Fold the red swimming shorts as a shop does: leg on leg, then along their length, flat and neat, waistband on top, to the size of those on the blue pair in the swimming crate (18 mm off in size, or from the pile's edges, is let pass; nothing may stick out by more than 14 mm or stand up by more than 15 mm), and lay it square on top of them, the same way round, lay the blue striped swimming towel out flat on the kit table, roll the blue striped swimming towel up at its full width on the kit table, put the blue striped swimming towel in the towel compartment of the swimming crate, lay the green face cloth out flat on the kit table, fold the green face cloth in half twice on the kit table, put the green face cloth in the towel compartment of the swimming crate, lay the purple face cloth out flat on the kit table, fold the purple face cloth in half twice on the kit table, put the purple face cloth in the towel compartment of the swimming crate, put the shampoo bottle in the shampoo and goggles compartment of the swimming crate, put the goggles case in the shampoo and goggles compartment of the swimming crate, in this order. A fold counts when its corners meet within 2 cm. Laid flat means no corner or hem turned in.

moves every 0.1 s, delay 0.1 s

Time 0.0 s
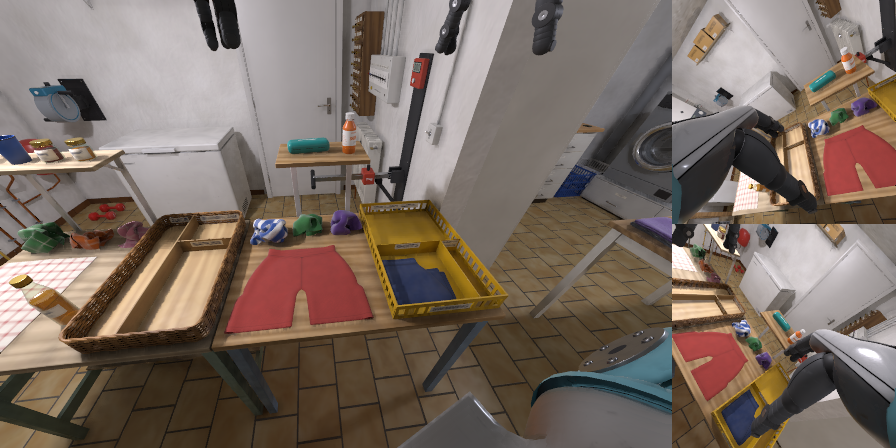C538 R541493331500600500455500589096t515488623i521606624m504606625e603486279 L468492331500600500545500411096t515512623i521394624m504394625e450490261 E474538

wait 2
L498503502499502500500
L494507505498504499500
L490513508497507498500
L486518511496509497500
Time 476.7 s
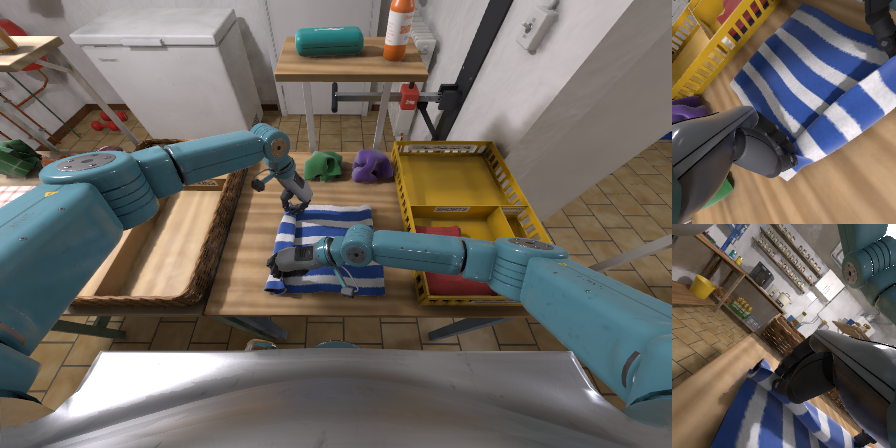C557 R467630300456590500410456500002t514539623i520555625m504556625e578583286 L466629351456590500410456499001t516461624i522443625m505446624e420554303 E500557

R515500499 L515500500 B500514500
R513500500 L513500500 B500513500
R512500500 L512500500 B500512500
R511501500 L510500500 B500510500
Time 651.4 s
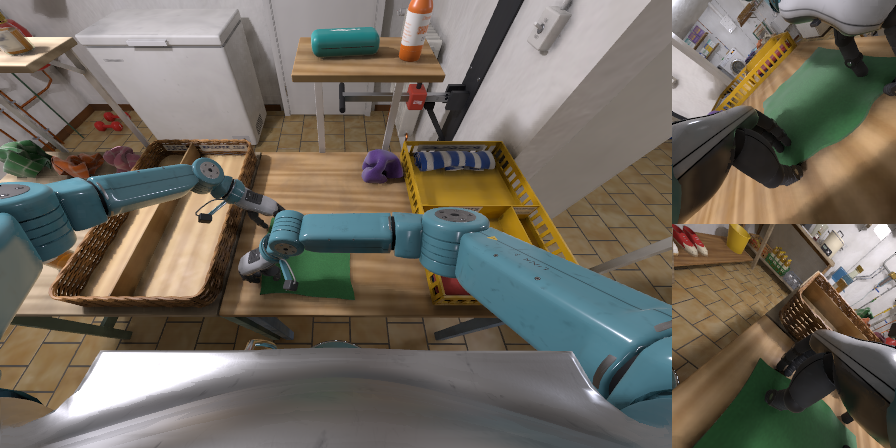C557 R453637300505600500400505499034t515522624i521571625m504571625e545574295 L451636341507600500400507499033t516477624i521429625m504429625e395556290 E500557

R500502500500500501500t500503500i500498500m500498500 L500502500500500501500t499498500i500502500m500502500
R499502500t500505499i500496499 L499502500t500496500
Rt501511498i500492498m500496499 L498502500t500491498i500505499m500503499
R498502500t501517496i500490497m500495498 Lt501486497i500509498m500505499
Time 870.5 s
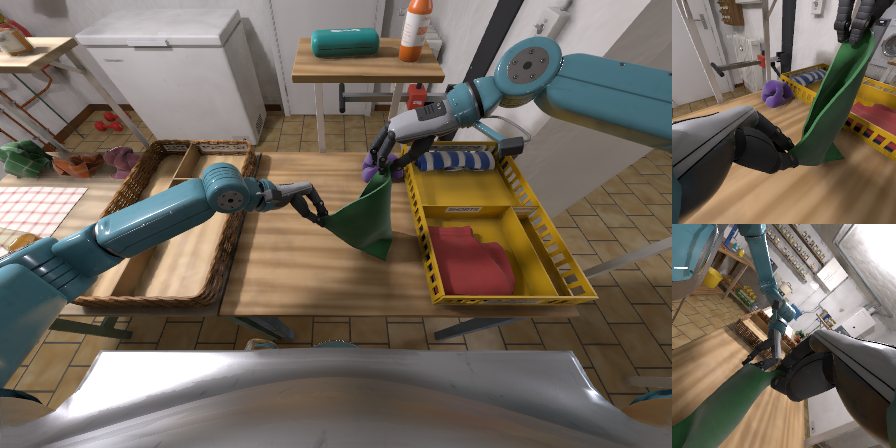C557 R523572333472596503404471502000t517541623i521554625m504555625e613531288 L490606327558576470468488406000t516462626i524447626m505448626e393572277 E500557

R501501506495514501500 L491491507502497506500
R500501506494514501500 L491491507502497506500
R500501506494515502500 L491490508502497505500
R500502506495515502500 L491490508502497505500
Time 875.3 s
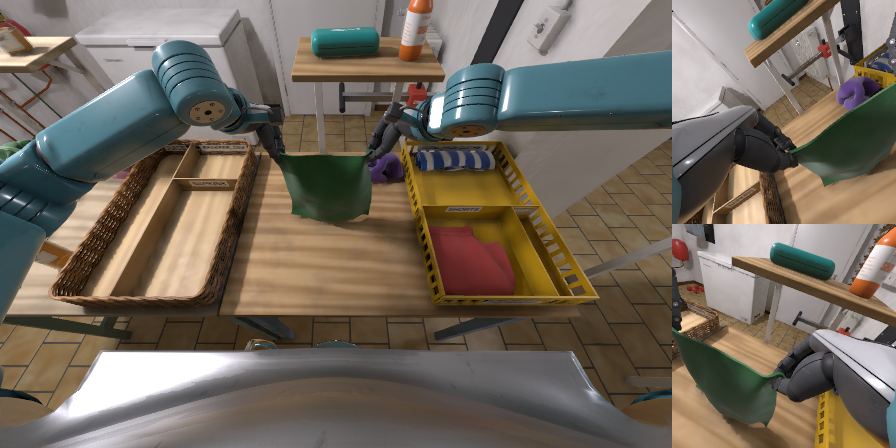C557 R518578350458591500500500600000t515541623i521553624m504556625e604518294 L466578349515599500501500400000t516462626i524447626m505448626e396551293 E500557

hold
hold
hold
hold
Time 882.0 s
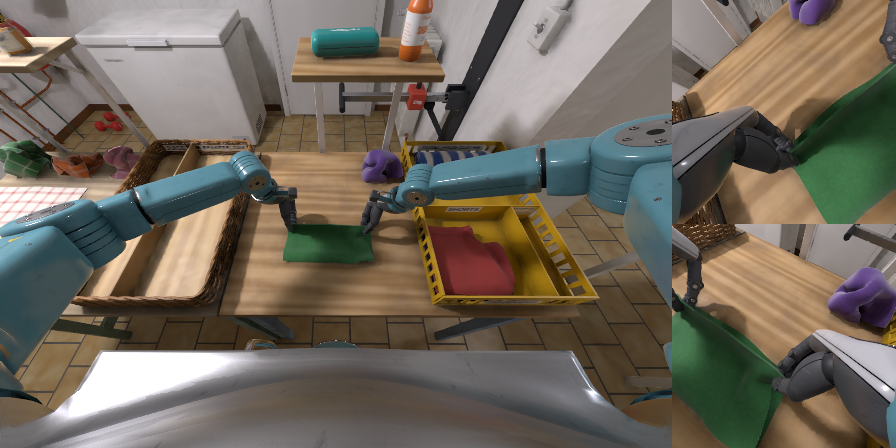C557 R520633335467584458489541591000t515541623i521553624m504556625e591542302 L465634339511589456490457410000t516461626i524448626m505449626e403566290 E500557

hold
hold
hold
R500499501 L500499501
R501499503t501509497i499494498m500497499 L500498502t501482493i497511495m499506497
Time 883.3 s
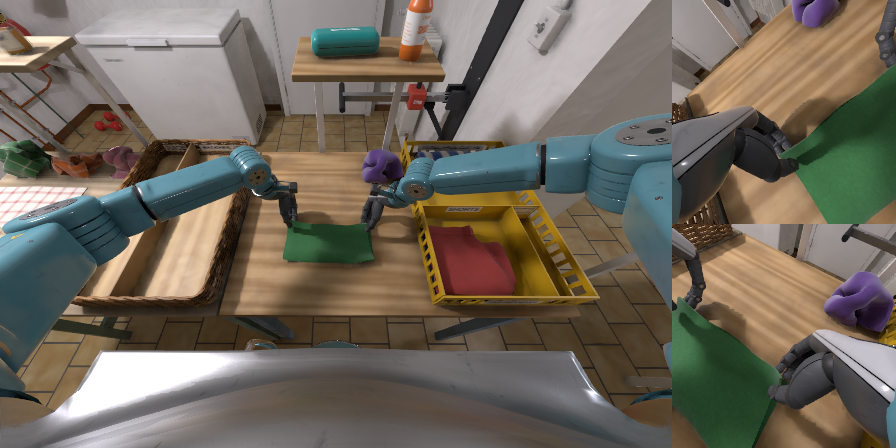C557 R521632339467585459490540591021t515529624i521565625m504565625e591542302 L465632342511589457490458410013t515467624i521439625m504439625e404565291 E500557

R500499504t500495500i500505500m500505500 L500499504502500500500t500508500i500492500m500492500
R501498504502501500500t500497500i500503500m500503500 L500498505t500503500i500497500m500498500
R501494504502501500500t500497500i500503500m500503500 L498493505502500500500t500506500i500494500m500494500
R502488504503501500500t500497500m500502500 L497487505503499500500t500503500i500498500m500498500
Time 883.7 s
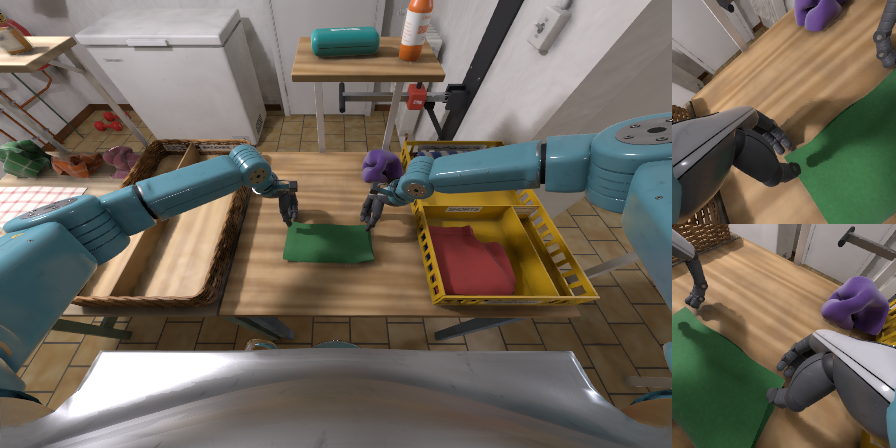C557 R521631340467586461491538592030t515525624i521570625m504570625e590542302 L465631344511590459490460409025t515473624i521433625m504433625e405565291 E500557

R503481505503501500500 L496481504503499500500t500504500i500496500m500496500
R504478505503501499500i500502500m500502500 L496478504503500500500t500503500
R503480504502501500500 L496480504503500500500m500498500
R502485503502501500500 L497486503503499500500
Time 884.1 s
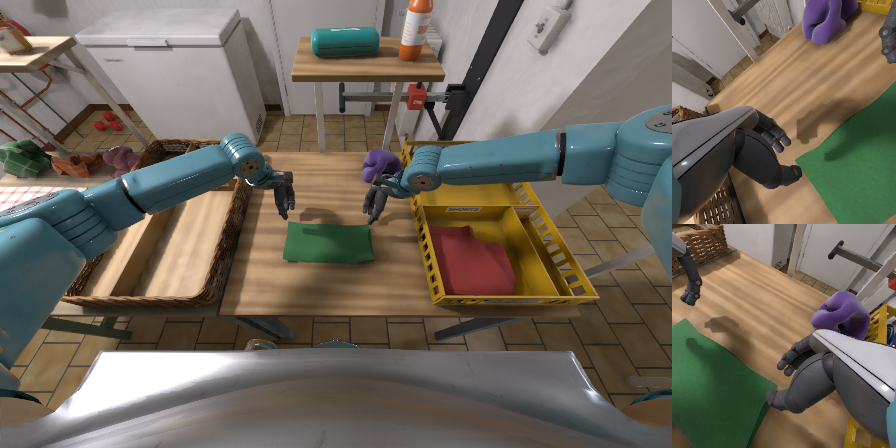C557 R522623343467588465492534594035t515522624i521572625m504572625e593538302 L463624346512592463491464407033t515477624i521429625m504429625e402563291 E500557

R502492501502501500500 L499492501
hold
hold
hold
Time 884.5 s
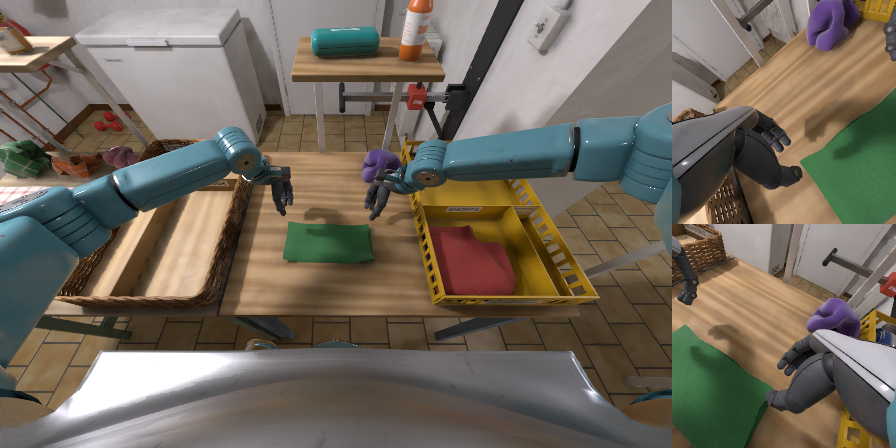C557 R523620343466588468493532595035t515522624i521572625m504573625e595535301 L463621346512593466492466406034t514478624i521428625m504428625e400561291 E500557

R498501480500499496500t500501500e500494500 L503501477501500501500t501499500e490499493
R496501461500498492500t501506500i500497500m500498500e502492499 L506502455501500502500t501494500i500503500m500502500e483501487
R495502454501498491500t501500500i500500501m500500501e500496500 L506503447501500503500t501500500i500499500m501500500
R496504458501499491500t500504500i500497500m500498500e498500501 L505504452501500503500t500495500i500503500m500502500
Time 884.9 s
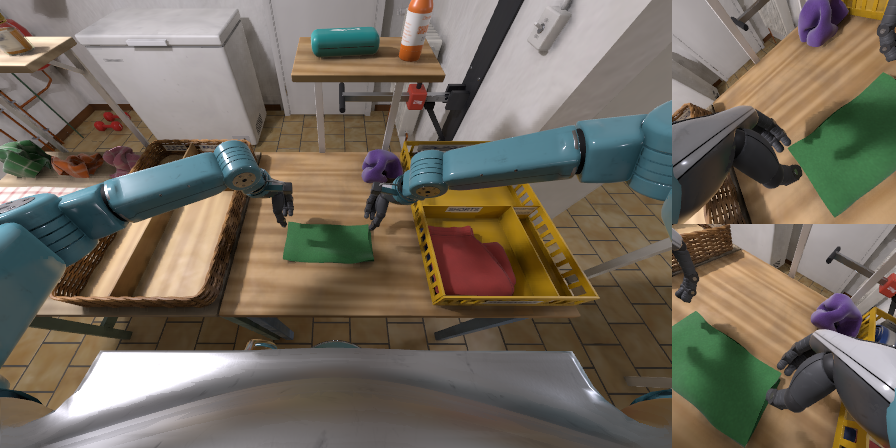C557 R522621333473591468494532595031t515525624i521571625m504572625e595534301 L465621335510594467492468406031t515475624i521430625m504429625e397561289 E500557

R497505464501499491500t500500501i500499500m500498500e494501503 L505505459501500503500t500500501i500501500m500502500
R497506469500498491500t500501500i500498500m500499500 L504506465501500503500t500498500i500501500m500501500
R497507475500498491500t500507498i500494499m500497499 L503507472500500503500t500492498i500505499m500503499
R498508480500498492500t500501500i500499500m500499500 L502508479500500503500t500499500i500500501m500499500
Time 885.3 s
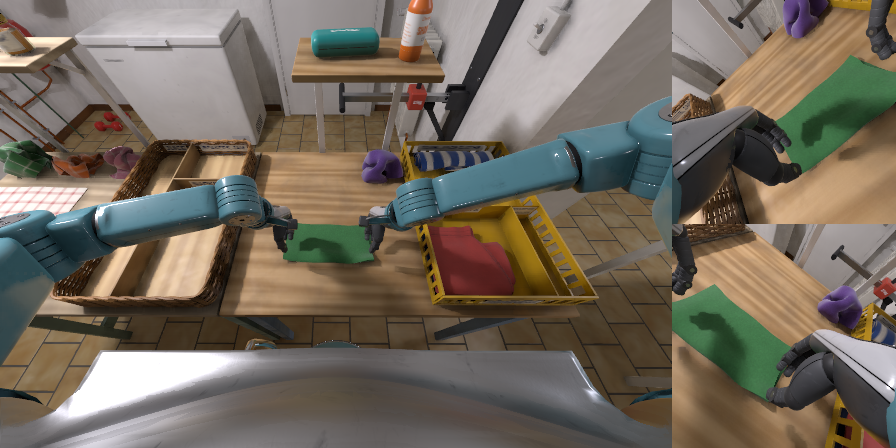C557 R521624318486594469496531595029t515526624i521570625m504570625e593534302 L467624318506595469494470405028t515473624i521431625m504431625e393564284 E500557

R499511485500499494500t500507499i500497499m500498499 L502510486t500495499i500502500m500502500
R499513489500500496500t500497501i500500501m500499501 L501512491t500504501i500500501m500501501
R499514491500500497500t500502500i500497500m500499500 L500513494i500501500
R500513493t500496501i500501501m500499501 L500513495
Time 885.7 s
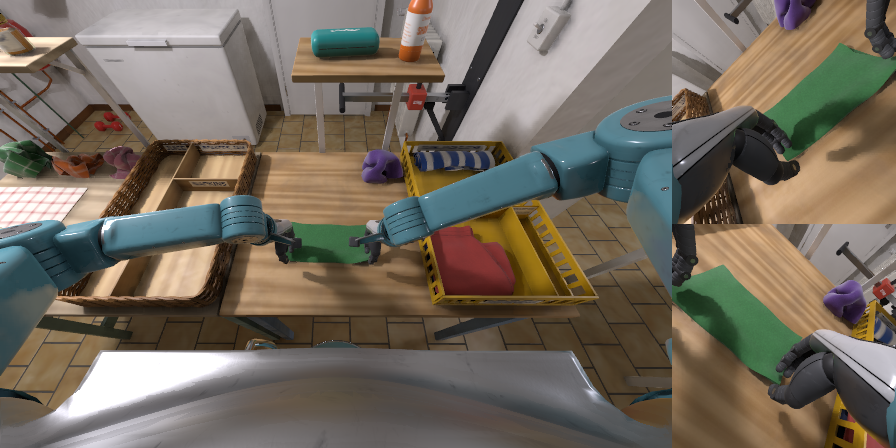C557 R521628312494595469498531595023t515529624i521567625m504568625e589538304 L467628312504595469494469405023t515471624i521433625m504432625e393567282 E500557

R500510495500500499500i500501500m500499500 L500510496
R500507496 L500506497
R500505496e496500502 L500504498
R500504496e498501501 L500504497
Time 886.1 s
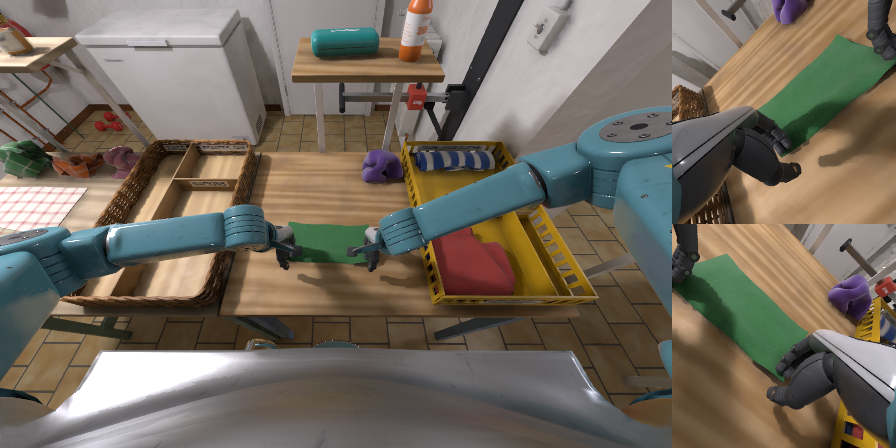C557 R521632310495595469498531595025t515527625i521567625m504567625e587541304 L467632311504595469494469405025t515473624i521433625m504432626e393569280 E500557

R500502497 L500504498
R501502497 L500503498
R500503498 L500503499
R500503498 L500503499
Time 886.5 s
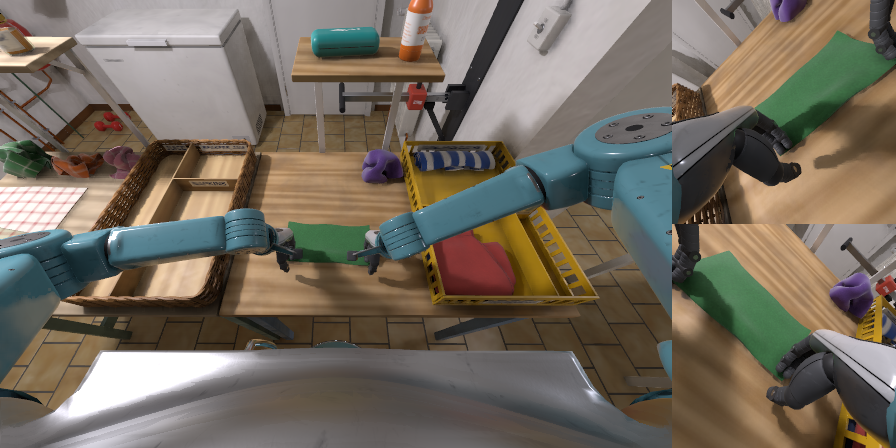C557 R521633309495595469498531595025t515527625i521567625m504567625e587542304 L467633310504595469494469405025t515473624i521433625m504432626e393570280 E500557

R500502499
R500501499 L500502500
hold
R500501500
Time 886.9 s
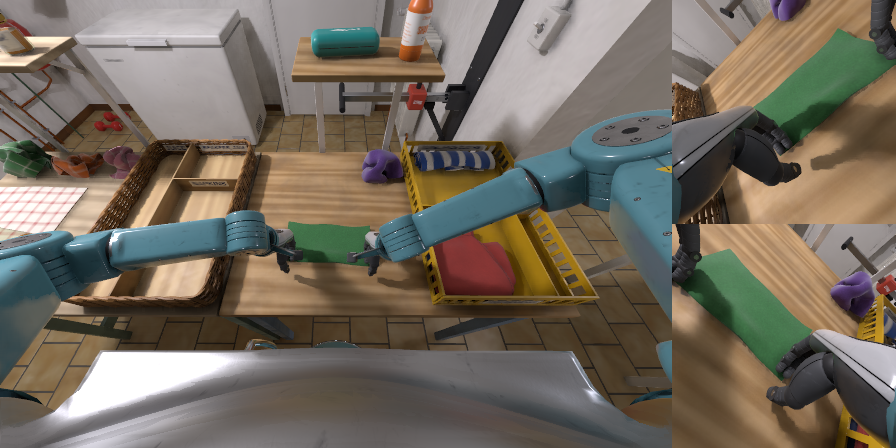C557 R521634308495595469498531595025t515527625i521567625m504567625e587542304 L467634310504595469494469405025t515473624i521433625m504433626e394570280 E500557

hold
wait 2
R500491500
R500482500
R500480500 Lm500501499
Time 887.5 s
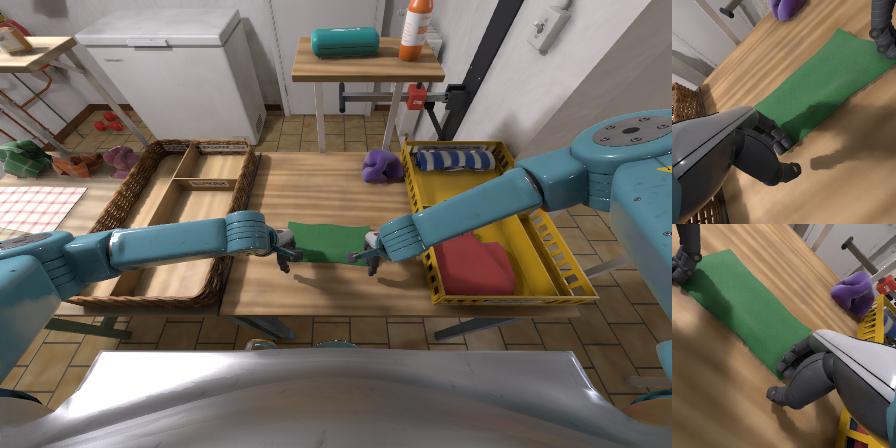C557 R521633308495595469498531595025t515527625i521567625m504567625e587542304 L467634310504595469494469405025t515473624i521433625m504433626e394570280 E500557

R501484500500499500500t500499500i500501500m500501500
R501489500501493500500e503488500
R501492501503488501500t500498500i500502500m500502500e505488499
R502494502503485502500t500498500 Lm500499501
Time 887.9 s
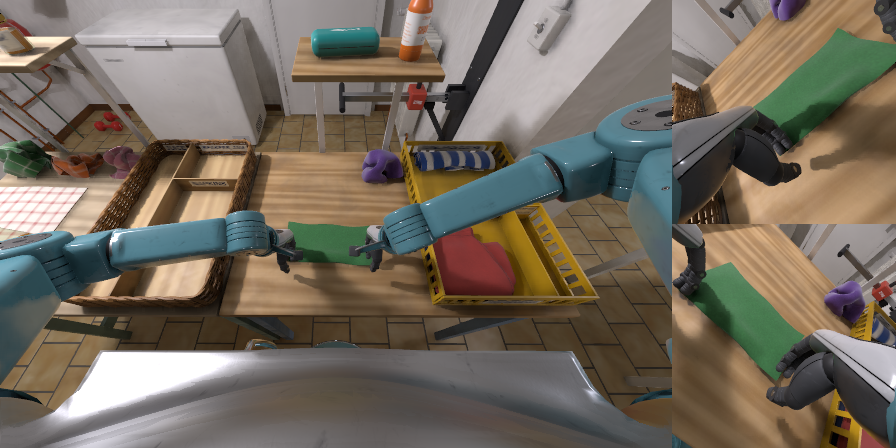C557 R521626308496595470494530595027t515526625i521568625m504568625e589537304 L467634310504595469494469405025t515473624i521433625m504434625e394570280 E500557

R503494504503484502500t500498500i500502500m500502500 L500499500
R504495505504484502500t500498500i500502500e515497493 L500494499
R505495505504484502500t500498500i500502500m500502500e517501491 L501489500
R505495506504484502500t500498500i500502500m500502500e517499491 L501486500
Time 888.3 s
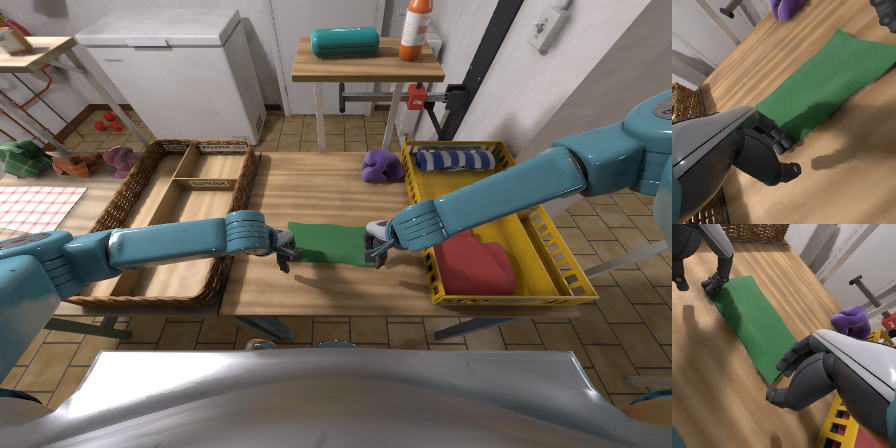C557 R523623310500597475469524592031t515524625i521570625m504570625e595534301 L467632310504595469494469405025t515473624i521433625m504433626e393569280 E500557

R506496507504485502500t500498500m500502500e516498491 L504486500
R506496508504485502500t500498500i500502500m500502500e513496492 L512491500500499500500
R507497508503485502500t500498500e514498491 L522497501500498500500
R507497509503485502500t500497500i500502500m500502500e515501490 L532500502500498500500
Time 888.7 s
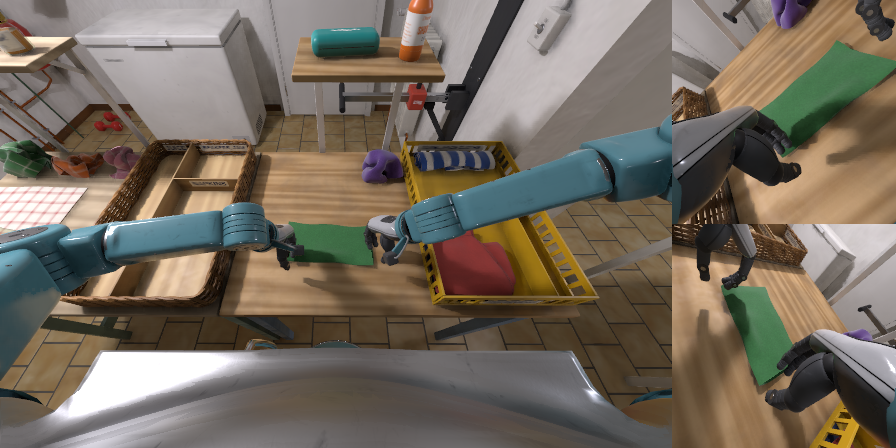C557 R525621313503598481448518584036t515522625i521572625m504573625e601533297 L471628310505595469495469405025t515473624i521433625m504433626e397570283 E500557

R507497509504484502500i500502500e512501491 L538500502500498500500
R506497509504484502500t500498500i500502500m500502500e510496493 L535500501500498500500
R506497508503485502500t500498500i500502500m500502500e508495494 L527500501500498500500
R506497508503485502500t500498500i500502500m500502500e508496494 L516503500
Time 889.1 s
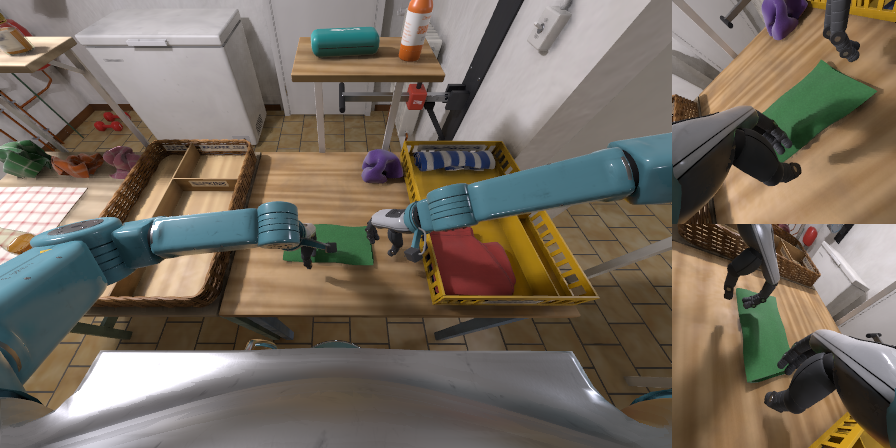C557 R528620317503599487430512570041t515519625i521575625m504575625e605532294 L485628310505595469498469405025t515473624i521433625m504433626e410574289 E500557

R506498507504484502500m500502500e506497495 L507506500
R505499507504484502500t501498500i500502500m500502500e504496497 L502510499
R505499506504484502500t501498500e502495498 L501512499
R504499505503484502500t500497500i500502500m500502500e501495499 L501512499
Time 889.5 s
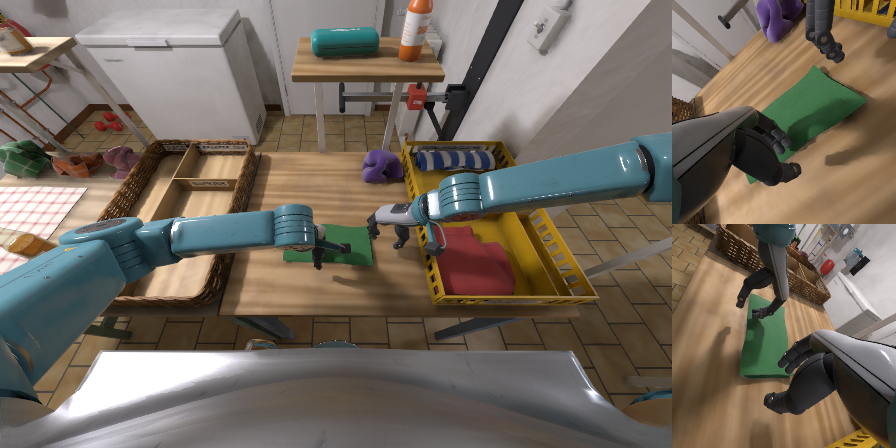C557 R530619321503600493415506553045t515517625i521577626m504577625e608530293 L488631310506595469499469405025t515473624i521433625m504433626e412575289 E500557

R504499504503485502500i500502500e500494500 L501509499
R503499503504485502500t500497500i500502500m500502500e500496500
R502499502504485502500i500502500e501500499
R501500501502490501500t500499500 L501495500
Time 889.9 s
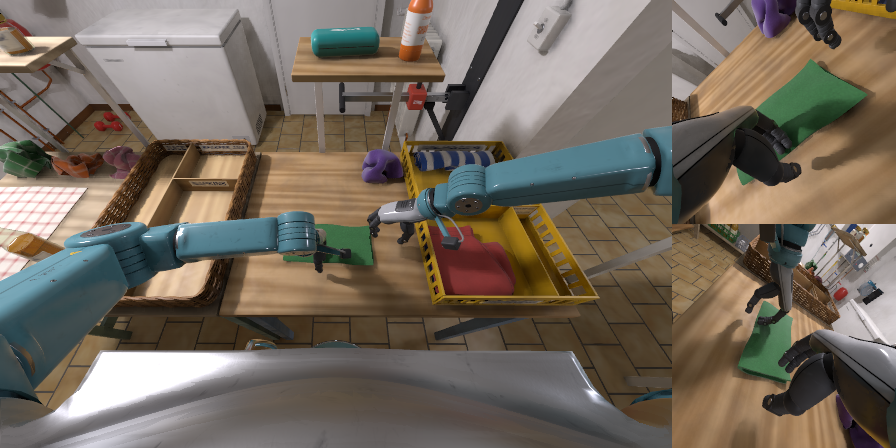C557 R532619322501600498407502536049t515515625i521579625m504579625e608528292 L488634310506595469499469405025t515473624i521433625m504433626e413576288 E500557

R500500500501496500500 L502491500
L503488500
L506488500
L518493500
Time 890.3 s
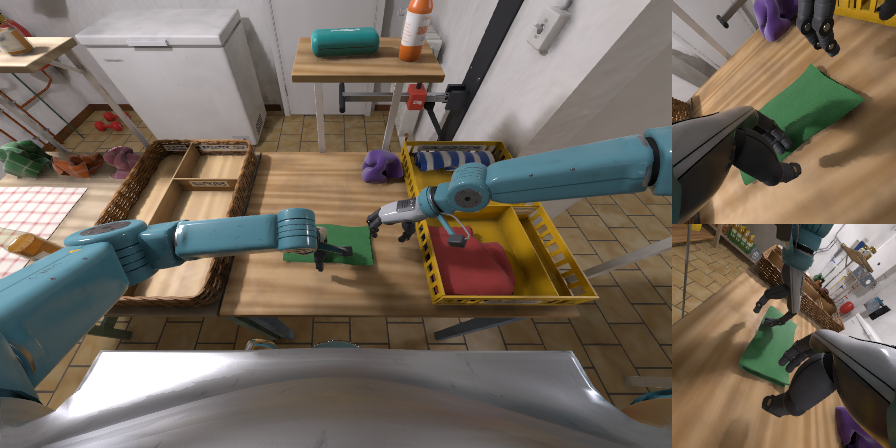C557 R532619323500600500404500527051t515514625i521580625m504580625e608529292 L489631310506595469499469405025t515473624i521433625m504433626e413576289 E500557

L527498499e526501509
L521502499
L509505499
L501509499
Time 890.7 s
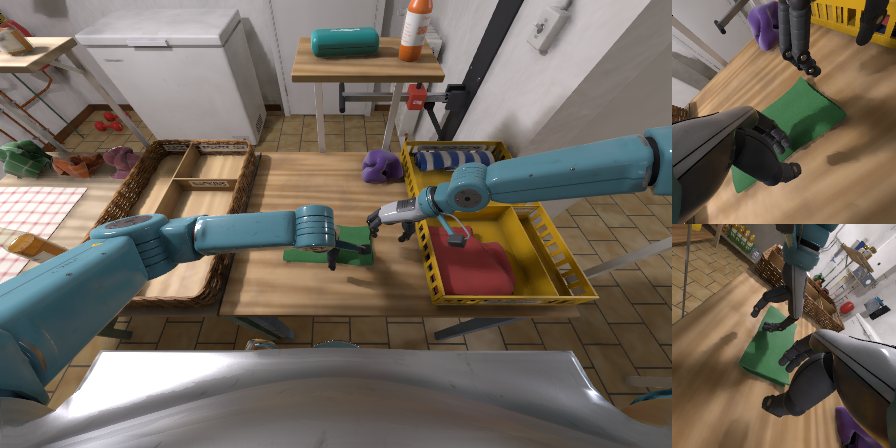C557 R532619323500600500404500527051t515514625i521580625m504580625e607529292 L497629310505595469499469405025t515473624i521433625m504433626e421576292 E500557

L500510499
L500509499
L501507499
hold
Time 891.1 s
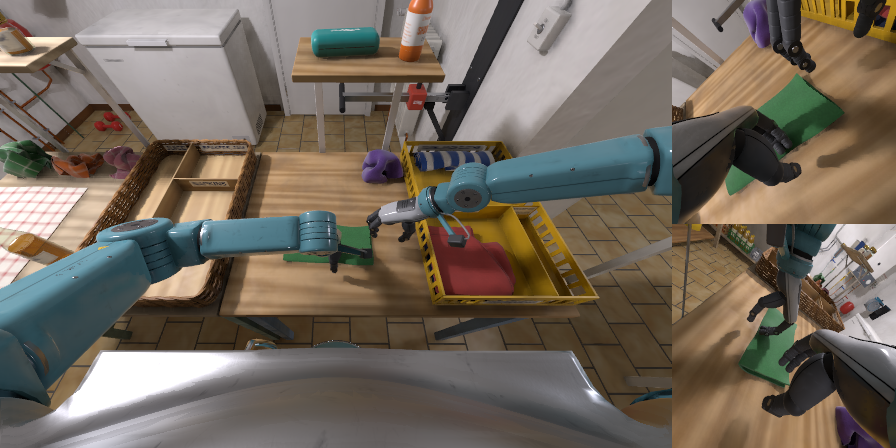C557 R532619323500600500404500527051t515514625i521580625m504580625e608529292 L498633310506595469499469405025t515473624i521433625m504433626e422577291 E500557

L499501500
L494496500502499500500
L487490501504499500500
L477482502505500500500
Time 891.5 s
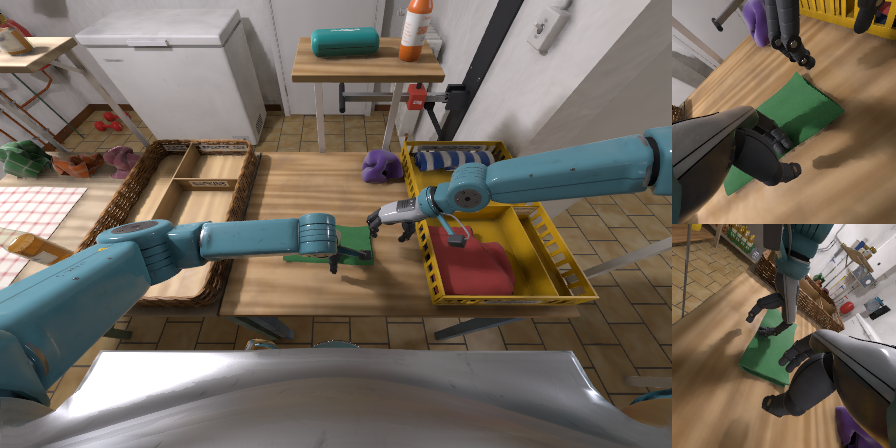C557 R532619323500600500404500527051t515514625i521580625m504580625e608529292 L497633309506595470499470405025t515473624i521433625m504433626e421578290 E500557

R499501500 L470477502505500500500
R495506501500497501500e499511501 L467474502505500500500e467484498
R491510502500494502500e498520501 L468475502504500500500e469482497
R490512503501493502500e495522503 L474480502504500501500
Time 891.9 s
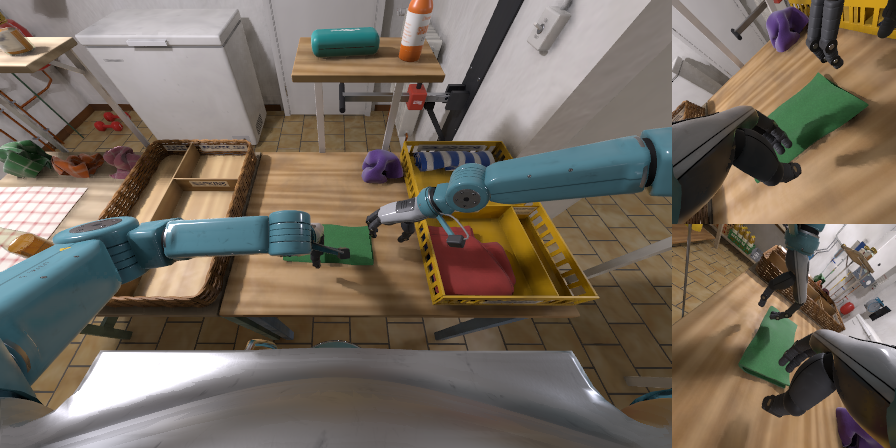C557 R531620323500600500403500526051t515514625i521580625m504580625e608531293 L486624311506597478499478402025t515473624i521433625m504433626e409573289 E500557

R490511503501494502500e496518502 L482486501504500501500
R494508502500496502500e496511502 L491493500
Re498503501
L500500500500500500500
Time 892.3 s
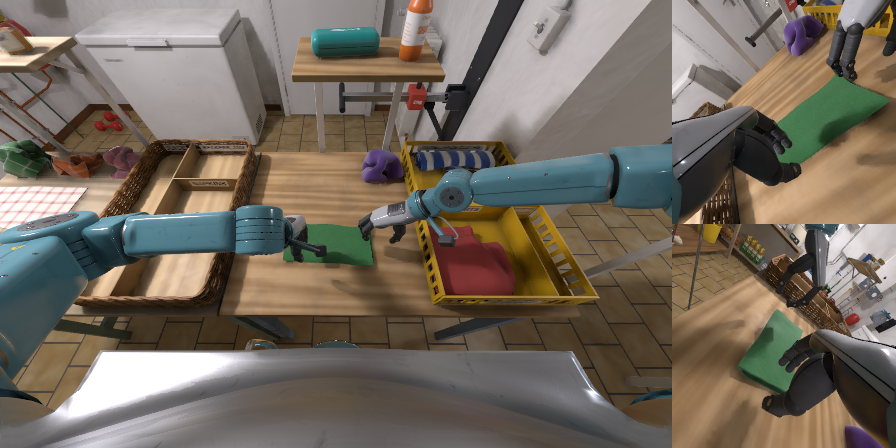C557 R527624324497600500402497517051t515514625i521580625m504580625e606538294 L477618311505598483500483401025t515473624i521433625m504433626e401569287 E500557

hold
hold
hold
R494509502501499502500t500501500i500499500m500499500 L491498501501502499500
R488517504501498504500t500503500i500497500m500498500 L481497502502504498500
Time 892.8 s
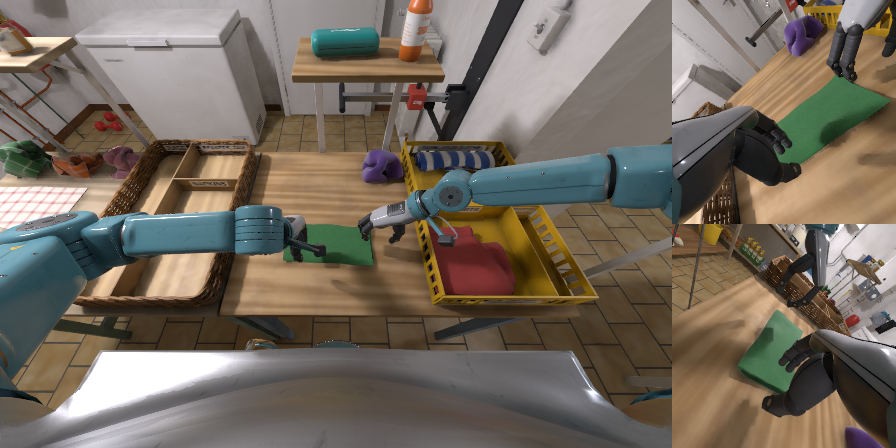C557 R527624324496600500402497517051t515514625i521580625m504580625e606538294 L477618311505598483500483401025t515473624i521433625m504433626e401569287 E500557

R487519504501498505500t500505500 L476497502503505497500
R491516503501498505500t500502500m500498500 L477496502503506497500
R496513501501499504500t500504500i500497500m500498500 L479496502502506498500
R498511501t500501500i500499500m500499500 L479497501502505498500
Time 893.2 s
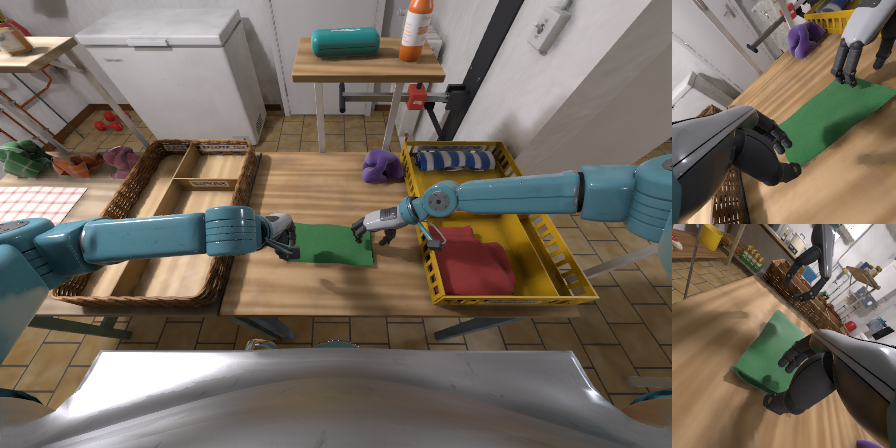C557 R522631325490600501401490514046t515517625i521577626m504578625e603548294 L469617312508599486492487401025t515473624i521433625m504433626e390564280 E500557

R499509501t500499500 L480497501503505497500
R500508500500500501500t500499500 L481497501503506497500
R500506499 L483497502502506497500
R501504500i500499500 L485498502502505497500
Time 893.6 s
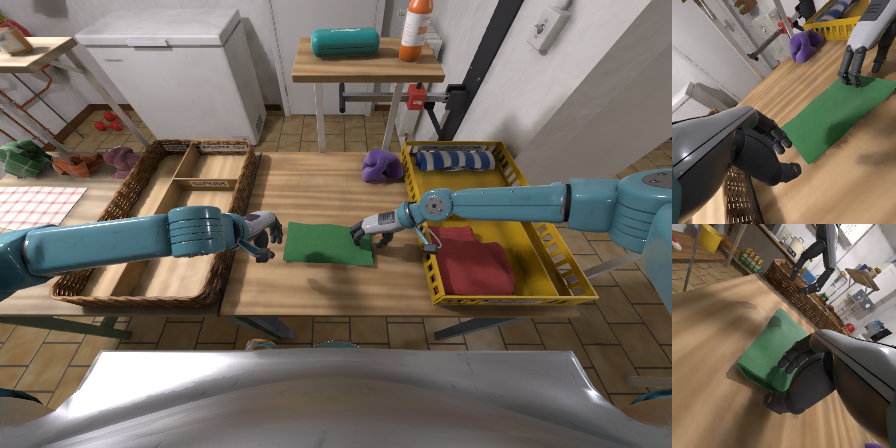C557 R522635326488599501402488514044t515517625i521576626m504577625e603552292 L460615312510599489484491402025t515473624i521433625m504433626e381559272 E500557

R499502501501500501500t500505499i500496499m500498499 L486498501502505498500
Rt500510498i500493499m500496499 L487498501503505498500
R499502500500500501500t501515497i500491498m500495499 L490498501503505497500
R499501500500500502500t501510498i500494499 L492499500503506497500
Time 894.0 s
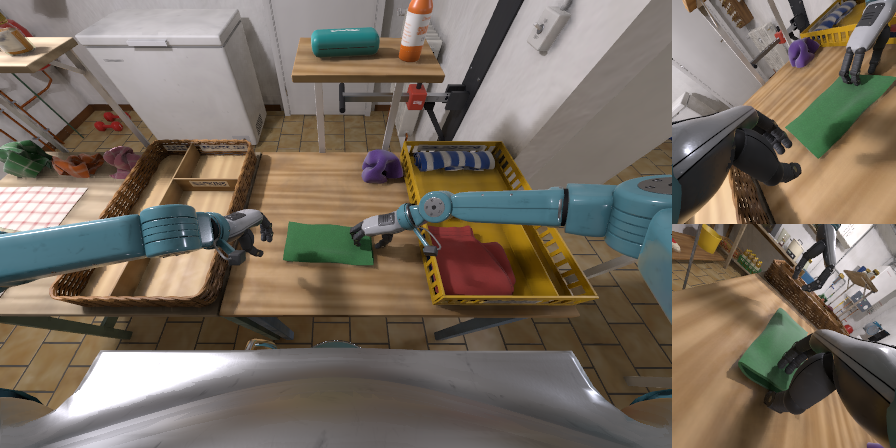C557 R521636326487599502402486514034t515524623i521572625m504574625e603554292 L454614313513599492475496403025t515473624i521433625m504433626e373553264 E500557

R498501500t501510499i500493499m500495500 L494499500502506498500
R498501500500500501500t500508499i500493500 L496500500502505498500
R498500500500500501500t500508498i499493499m500495499
R498501500500500501500t500507498i499493499m500494499 L499501500501501499500
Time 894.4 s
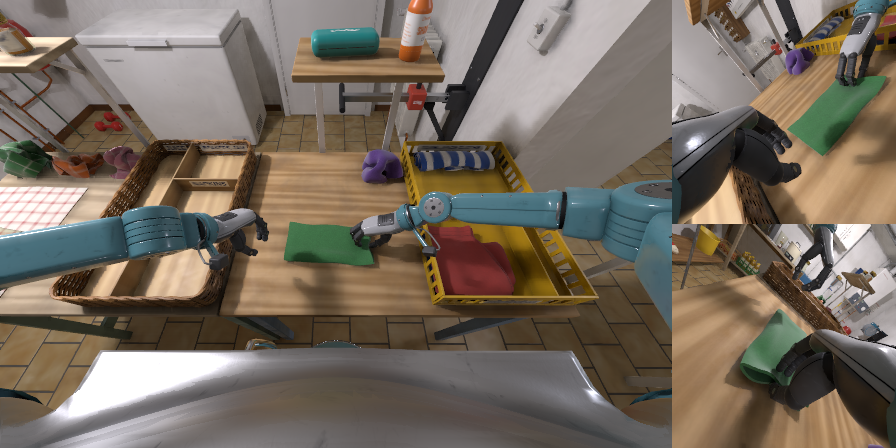C557 R520636326485599502402484514020t516533622i521565624m504570625e603555291 L452614313516599494468500405025t515473624i521433625m504433626e371551261 E500557

R498501500500500502500t501506499 L500500500
R498501500500500502500m500496500
R498500501501500502500t501504500i500496500m500497500
R498500501501500502500t501504499i500496499m500497500
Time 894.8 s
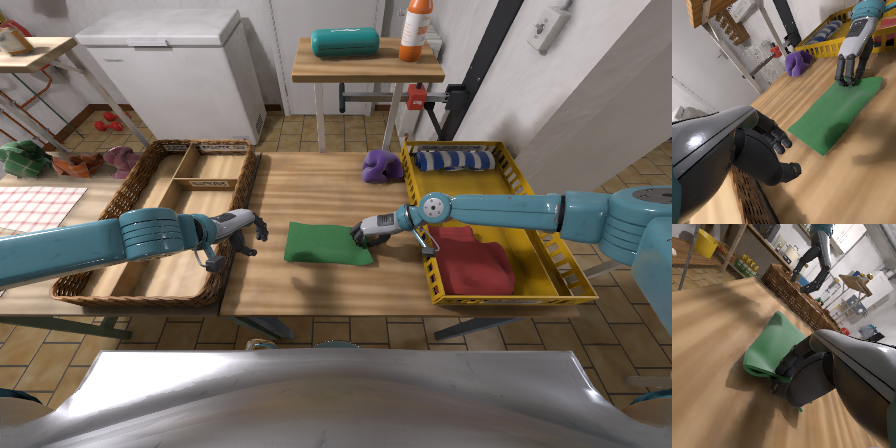C557 R520636326482598502403482514009t516538621i520560623m504565624e603557290 L452614313517598495467501406025t515473624i521433625m504433626e371551260 E500557

R498501501500500502500t501505499i500496499m500497500
R498501500500500502500t501505499i500496499m500497500
R498501500500500502500t501506499i500496499m500497500
R499501500500500502500m500497500
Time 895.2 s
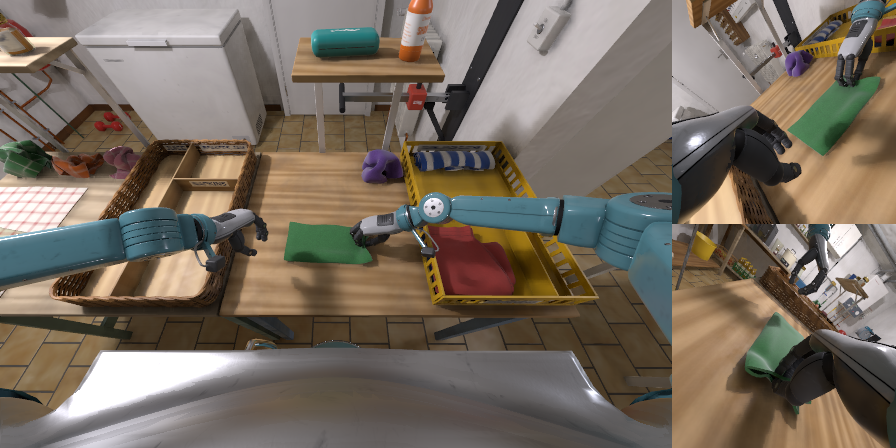C557 R519636326479598503403479513005t515540622i521558624m504561624e603559289 L452614313517598495467501406025t515473624i521433625m504433626e371551260 E500557

Rt501503500
Rt501501500i500498500m500499500
Rt500499500i500499500
Rt500498501i500500501
Rt500497501i500501501
Rt500497501m500500501
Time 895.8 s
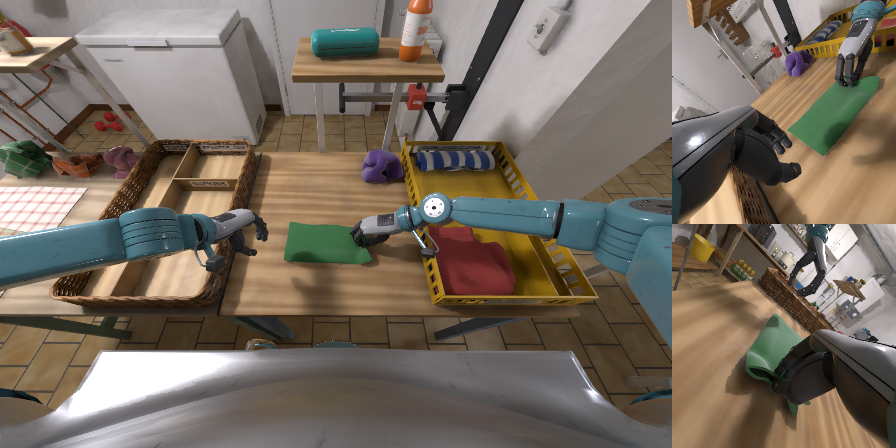C557 R518636326478597503404477513005t515538623i521557624m504560624e603560288 L452614313517598495467501406025t515473624i521433625m504433626e371551260 E500557

hold
Rt500498501
Rt500501500i500499500m500499500 L498498500
Rt501507498i500496499m500498499 L491493501499501498500
R499500500t501512496i500493498m500496498 L486488501498502497500
R499500499500500500500t501512496i500492497m500495498 L483486501498502496500
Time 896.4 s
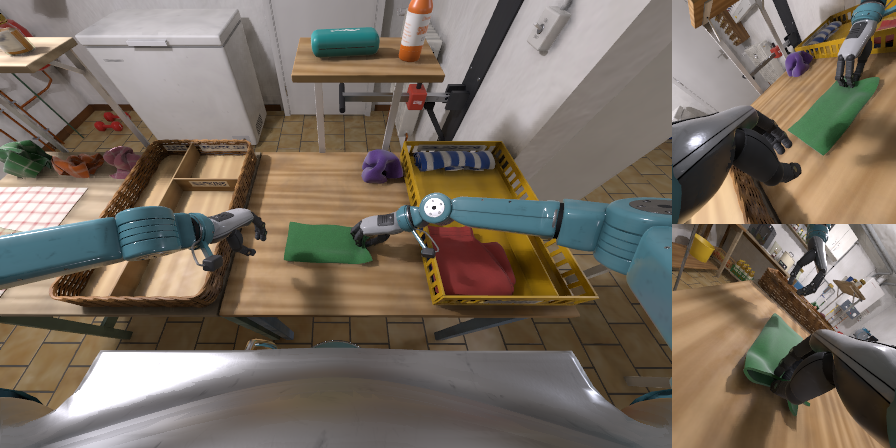C557 R518636326477597503404477513006t515538623i521557624m504559625e603560288 L450613313518598494466501406025t515473624i521433625m504433626e370550259 E500557

R500499499t501511496 L484486501498502496500
R500497500500499500500 L485487501498502496500
R498493501 L486488500499502496500
R497488502500499501500 L487490500499502496500
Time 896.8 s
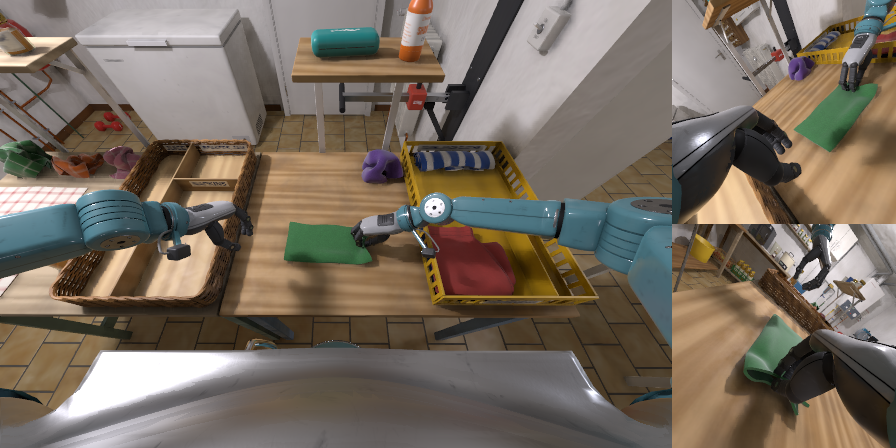C557 R518636326477597503403477513002t515539623i521556624m504557624e604560288 L444607313523597491463500407025t515473624i521433625m504433626e367543253 E500557

R496485501500498501500t501511496 L488491501498502497500
R495483501e501489505 L490492501498502497500
R493480501500498500500e499485508 L492494500498502496500
R488476502e498483509 L494496500498502496500
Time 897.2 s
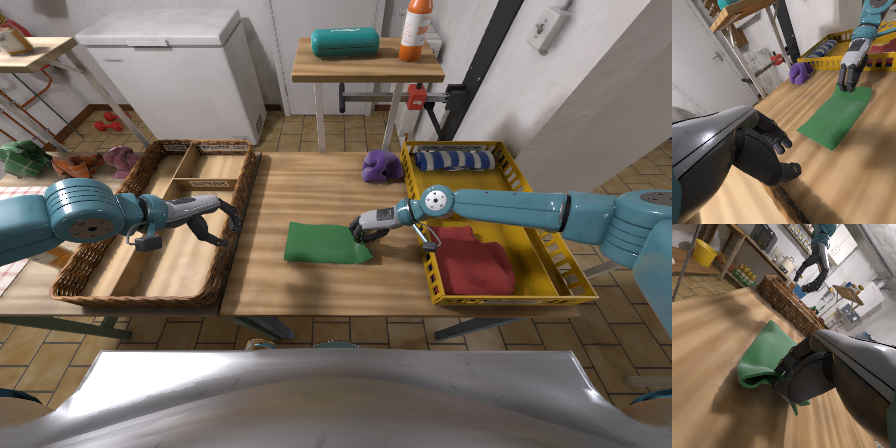C557 R517630326477597502403476511002t516540623i521556624m504557624e604557290 L439603313527595488461500408025t515473624i521433625m504433626e365539248 E500557

R483473501500499501500e495481511 L496498500499502497500
R480471501500499500500e492479513
R478471501e489478514
R477474500500499499500e486478514
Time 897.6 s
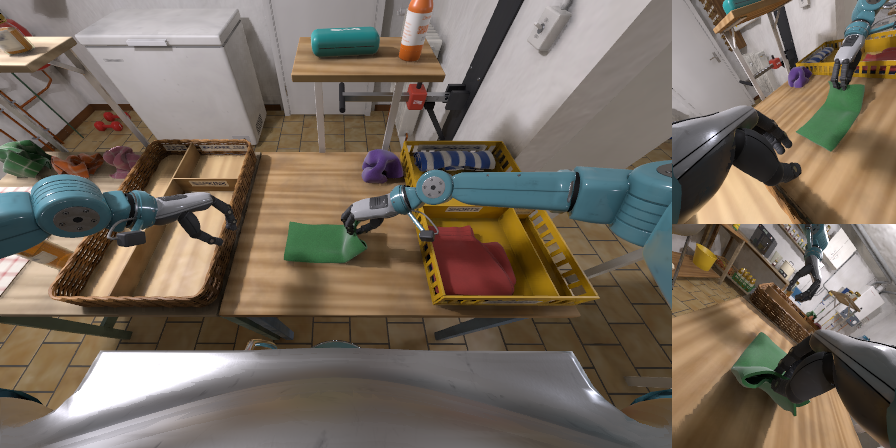C557 R510618327476597502403476509002t516540623i521556624m504557624e602548294 L437601313531594486458501409025t515473624i521433625m504433626e365537246 E500557

R477476500500499499500e484479514
R477478500500499499500e483480513
R477480501500499499500e481481513 L500500500
R477482501500499499500
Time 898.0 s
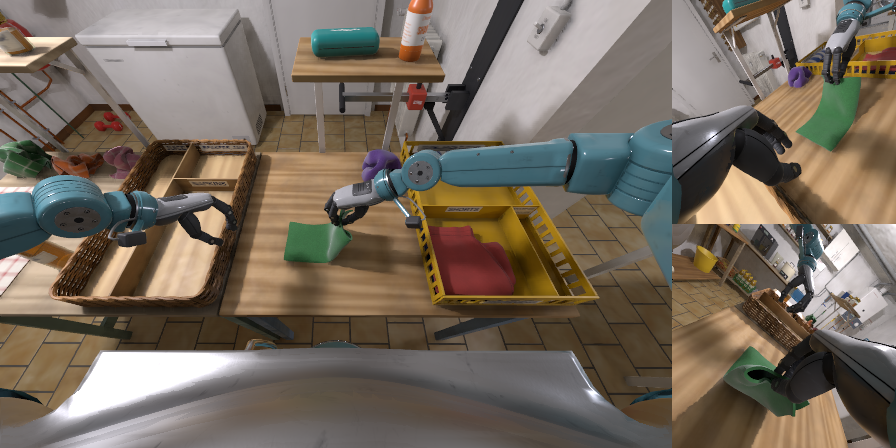C557 R501608327478597502403478508002t516540623i521556624m504557624e595539300 L437602313531594486458500409025t515473624i521433625m504433626e365538246 E500557

R477484501499499498500
R475485501500499497500
R473485500500500497500
R472486500500500497500
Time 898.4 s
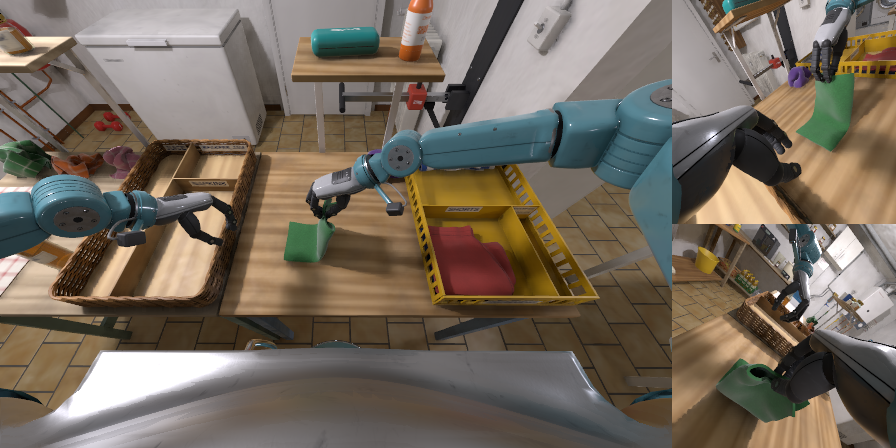C557 R490601327481598501402481506002t516540623i521556624m504557624e586532305 L437601313531594486458500409025t515473624i521433625m504433626e365538246 E500557

R474488501500500497500
R480491501500500497500e477486505
R487494500
R494497500
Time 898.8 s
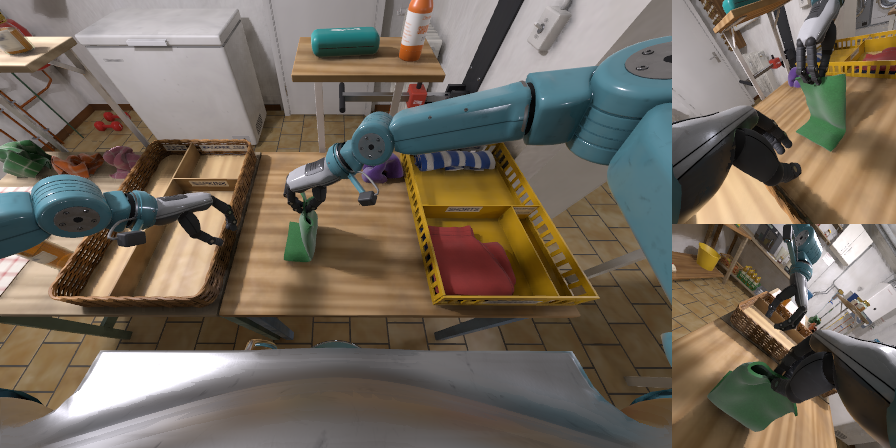C557 R480596327485599501401485506002t516540623i521556624m504557624e575526308 L437601313531594486458500409025t515473624i521433625m504433626e365538246 E500557

hold
R500500500500500500500
hold
hold
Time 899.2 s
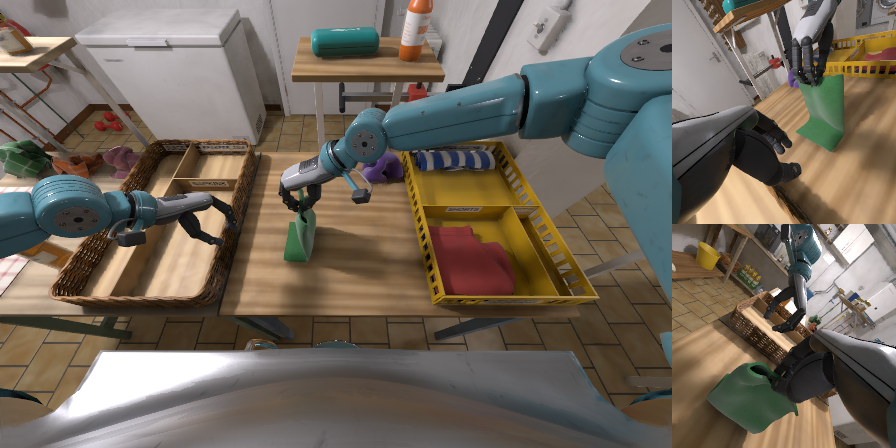C557 R479595327486599501401486507002t516540623i521556624m504557624e573525308 L437601313531594486458500409025t515473624i521433625m504433626e365538246 E500557

hold
hold
hold
hold
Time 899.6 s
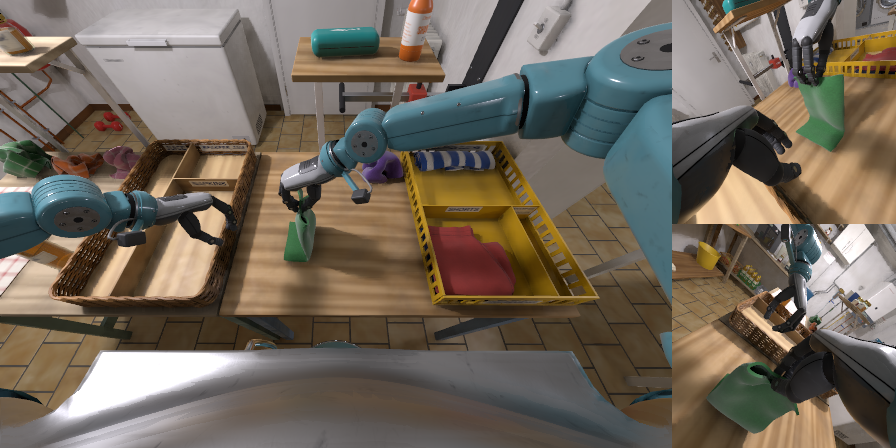C557 R479595327486599501401486507002t516540623i521556624m504557624e573525308 L437601313531594486458500409025t515473624i521433625m504433626e365538246 E500557

hold
hold
hold
hold
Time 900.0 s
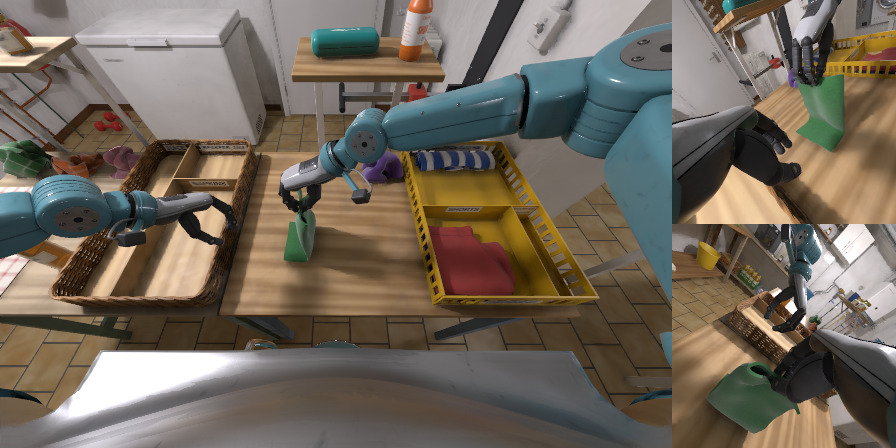C557 R479595327486599501401486507002t516540623i521556624m504557624e573525308 L437601313531594486458500409025t515473624i521433625m504433626e365538246 E500557

hold
hold
hold
hold
R495492500500500498500
